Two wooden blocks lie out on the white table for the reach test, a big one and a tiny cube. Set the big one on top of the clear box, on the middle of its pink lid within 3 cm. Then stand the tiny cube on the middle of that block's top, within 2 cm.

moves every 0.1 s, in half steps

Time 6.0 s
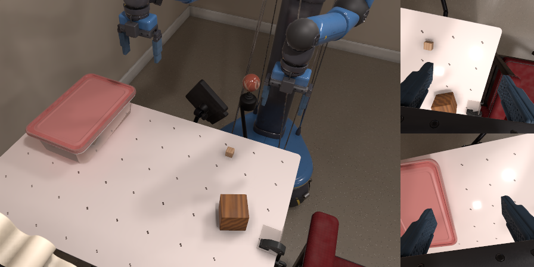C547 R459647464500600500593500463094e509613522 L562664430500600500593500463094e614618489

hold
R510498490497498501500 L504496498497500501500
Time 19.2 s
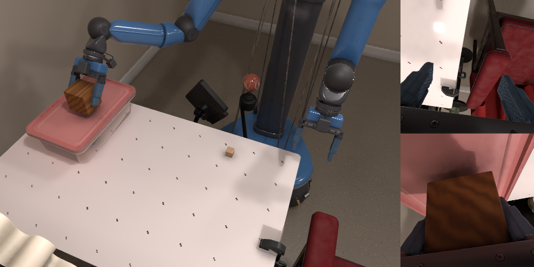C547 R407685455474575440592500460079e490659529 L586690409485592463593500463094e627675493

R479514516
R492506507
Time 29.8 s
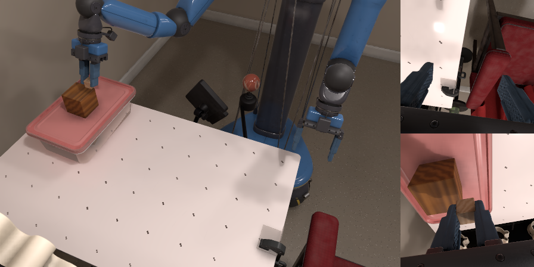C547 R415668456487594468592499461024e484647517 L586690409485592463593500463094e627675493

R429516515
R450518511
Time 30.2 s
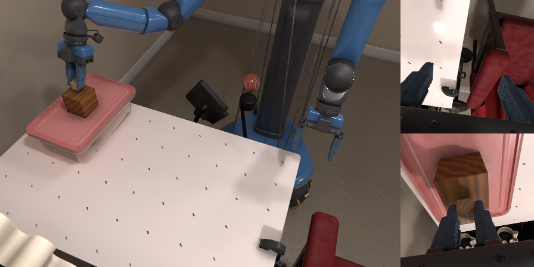C547 R405672459487594468592500461024e478642518 L586690409485592463593500463094e627675493

hold
hold
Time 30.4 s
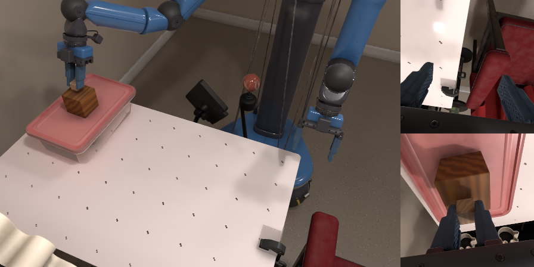C547 R405673458486594468592500461024e477642518 L586690409485592463593500463094e627675493

hold
hold
hold
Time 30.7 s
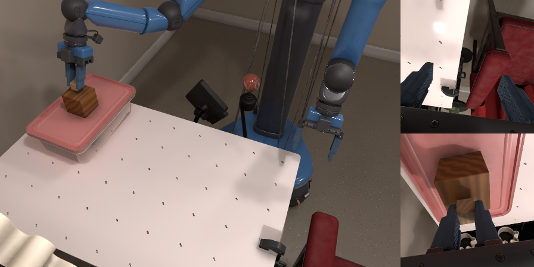C547 R405673458486594468592500461024e477642518 L586690409485592463593500463094e627675493

R502502501
R502506501
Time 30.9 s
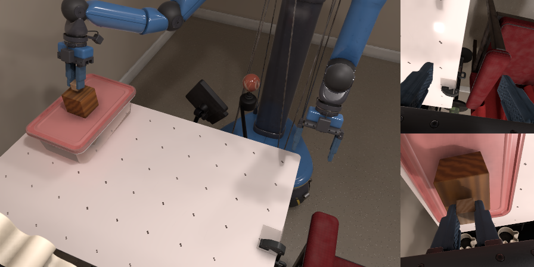C547 R405673458486594468592500461024e478642518 L586690409485592463593500463094e627675493

R500508500
R500510500
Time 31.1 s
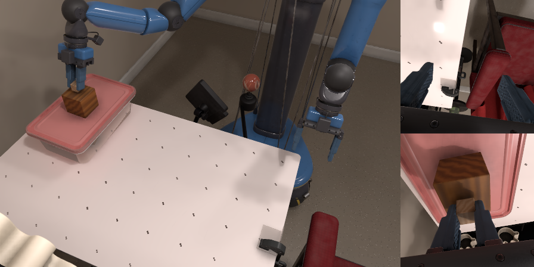C547 R405674458486594468592500461024e478642518 L586690409485592463593500463094e627675493

R500510500
R500510500
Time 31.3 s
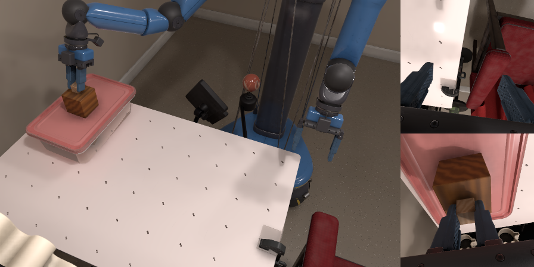C547 R405675458486594468592500461024e478642518 L586690409485592463593500463094e627675493

R500510500
R502512501
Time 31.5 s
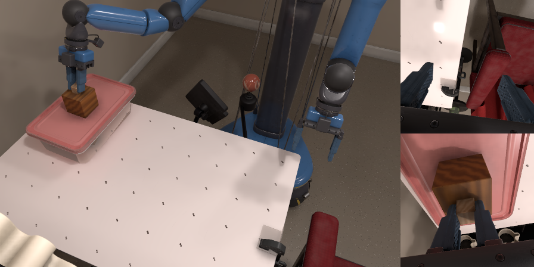C547 R405676458486594468592500461024e478643518 L586690409485592463593500463094e627675493

R500500500
hold
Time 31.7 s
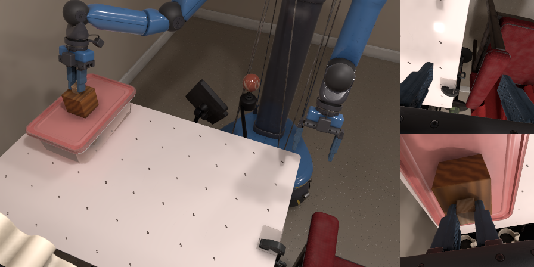C547 R405676458486594468592500461024e478643518 L587690409485591463593500463094e627674493

R500500500
hold
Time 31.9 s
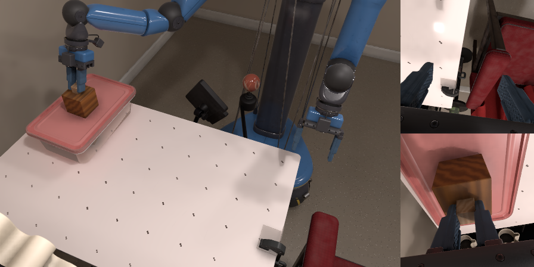C547 R405676458486594468592500461024e478643518 L586690409485592463593500463094e627675493

hold
hold
R500500500500500500523
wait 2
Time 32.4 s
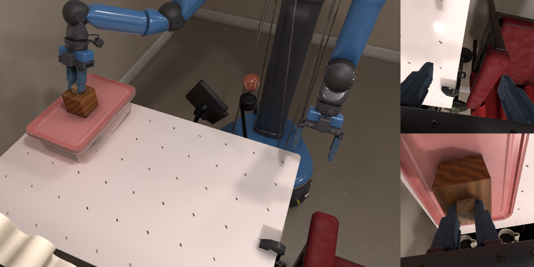C547 R405676458486594468592500461024e478643518 L586690409485592463593500463094e627675493

hold
hold
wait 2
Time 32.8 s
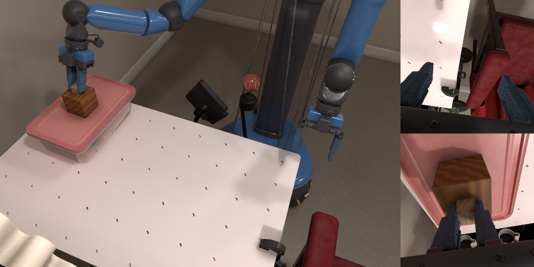C547 R405676458486594468592500461024e478643518 L586690409485592463593500463094e627675493

hold
hold
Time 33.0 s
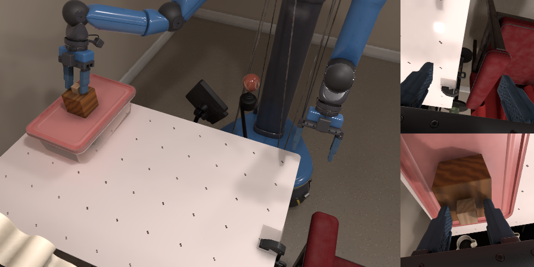C547 R405676458486594468592500461047e478643518 L586690409485592463593500463094e627675493

hold
R502498501500500500540
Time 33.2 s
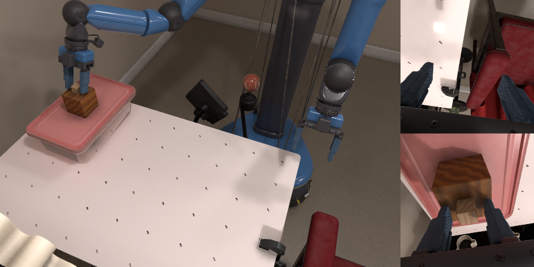C547 R405676458486594468592500461047e478643518 L586690409485592463593500463094e627675493

R501486503500500500540
R501470505500500500533
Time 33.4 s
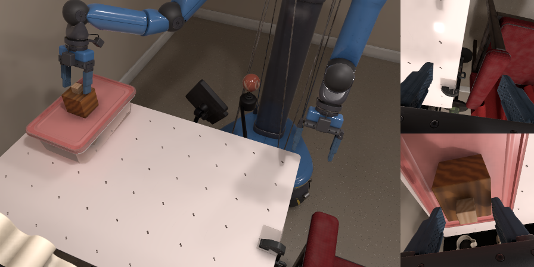C547 R405675458486594468592500461075e478643518 L586690409485592463593500463094e627675493

R500452509497500501500
R498438512494500503500
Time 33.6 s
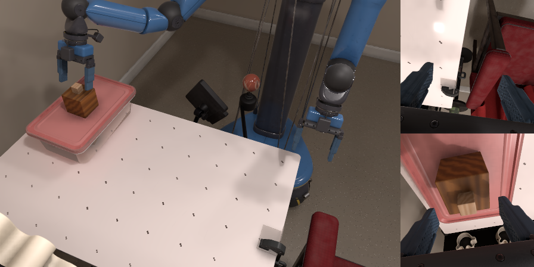C547 R405670459486594467592500461092e477642518 L586690409485592463593500463094e627675493

R489432519491500504500
R480436523491500504500
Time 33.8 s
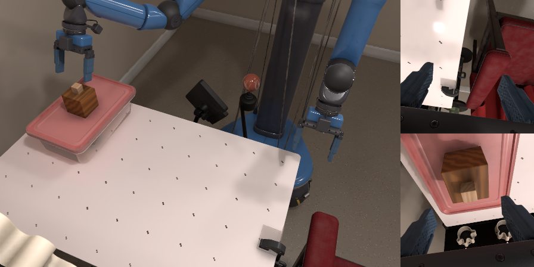C547 R404662461484592464592500461094e476641520 L586690409485592463593500463094e627675493

R475450523492500502500
R478466518494500503500
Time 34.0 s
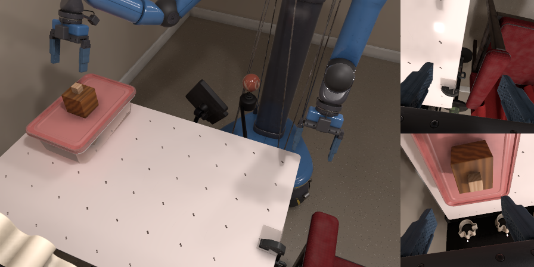C547 R402657464484591461592500461094e474640521 L586690409485592463593500463094e627675493

R487482511
R496492502
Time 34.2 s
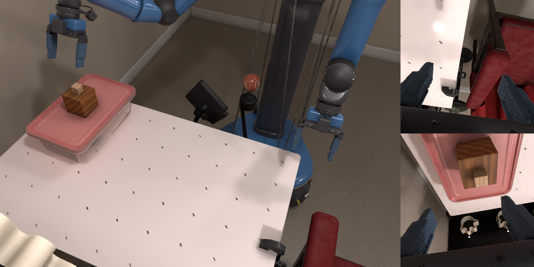C547 R400654465482590460592500460094e473639522 L586690409485592463593500463094e627675493

hold
hold
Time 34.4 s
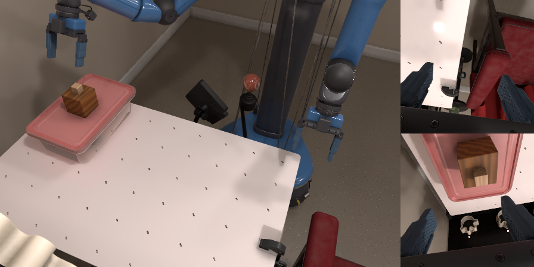C547 R400654465482590460592501460094e473639522 L586690409485592463593500463094e627675493

hold
hold
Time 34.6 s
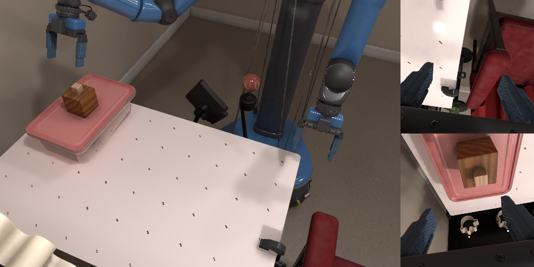C547 R400654465482590460592501460094e473639522 L586690409485592463593500463094e627675493

hold
hold
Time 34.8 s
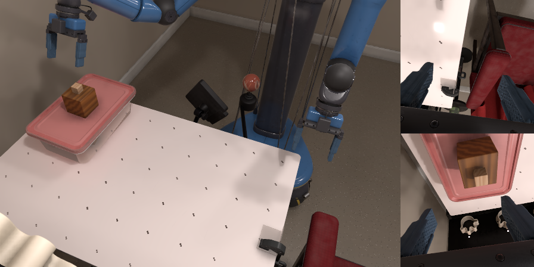C547 R400654465482590460592501460094e473639522 L586690409485592463593500463094e627675493

hold
hold
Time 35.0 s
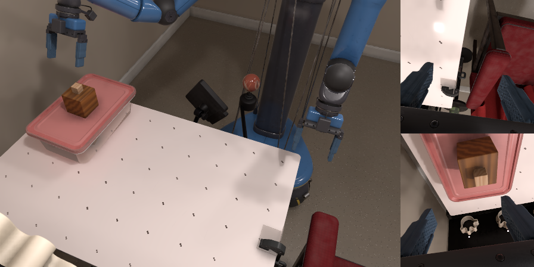C547 R400654465482590460592501460094e473639522 L586690409485592463593500463094e627675493

hold
hold
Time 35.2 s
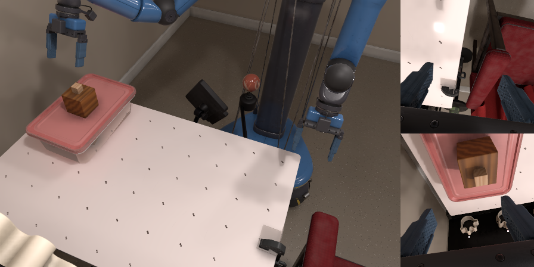C547 R400654465482590460592501460094e473639522 L586690409485592463593500463094e627675493

done
